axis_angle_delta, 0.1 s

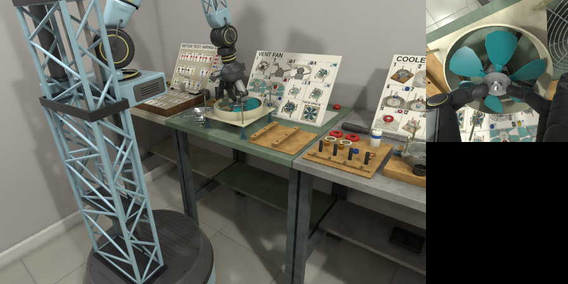R 453 -245 909, 12 -11 -99, 45 89 -4, 31, tips 0 -27 157, 30 122 159, 0 27 160, -30 126 156. Camera -541 -923 1322, 68 58 -45, 61 -79 -8

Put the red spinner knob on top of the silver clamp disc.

position: 0.0 0.0 0.4; gripper: 2.8; thumb: 0.0 0.0 0.0; index: 0.0 0.3 -0.3; middle: 0.0 -0.2 0.0; ring: 0.0 -0.1 0.1
